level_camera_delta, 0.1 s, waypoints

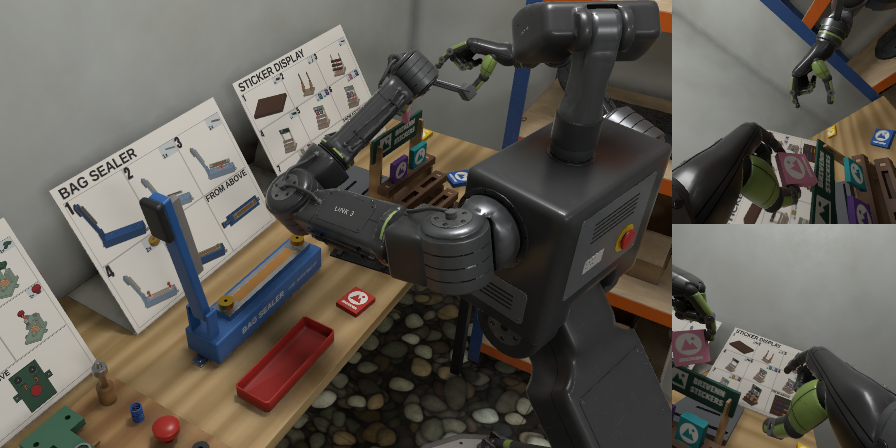R 258 674 1429, -65 76 0, -65 -57 51, 48, tips 15 3 125, 15 90 125, 6 44 74, -10 40 66, -21 39 59. L 139 651 1292, -17 88 44, -22 40 -89, 30, tips 14 -15 124, 14 -74 125, 6 -45 63, -10 -43 56, -22 -42 51. Base. Camera 946, 0 60 80, 100 0 0

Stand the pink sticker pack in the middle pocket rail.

R500500500500500499500t500501500i500501500m500499499r500501499l500500500 L521522499496508506485t501484498i502516496m500500500r499501500l500500500 B501500500
